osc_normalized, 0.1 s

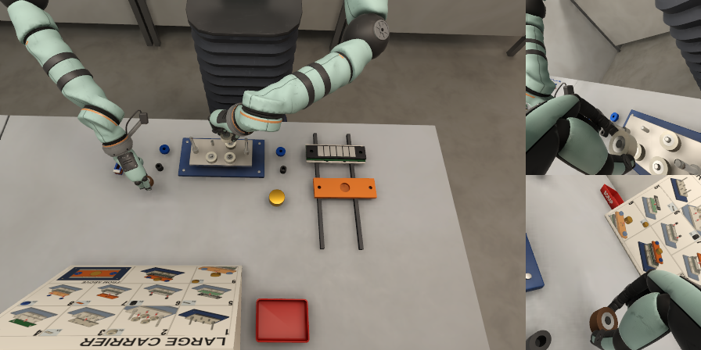R 521 -245 46, 0 0 -100, 91 42 0, 15, tips 12 19 104, 12 56 105, 5 38 53. L 441 -34 156, 0 0 -100, 41 91 0, 15, tips 12 -20 104, 13 -57 105, 5 -38 53. Base. Camera 814 41 792, -39 2 -92, -1 100 3

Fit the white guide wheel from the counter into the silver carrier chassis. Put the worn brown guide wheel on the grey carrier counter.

[-0.002, 0.000, -0.046, 0.000, 0.000, 0.000, 0.99, 0.000, 0.000, 0.000, 0.000, 0.000, 0.000, 0.000, 0.000, 0.000, -0.065, -0.087, -0.029, 0.000, 0.001, -0.070, 1.00, 0.000, 0.000, 0.000, 0.000, 0.000, 0.000, 0.000, 0.000, 0.000, 0.000, 0.000, 0.000]
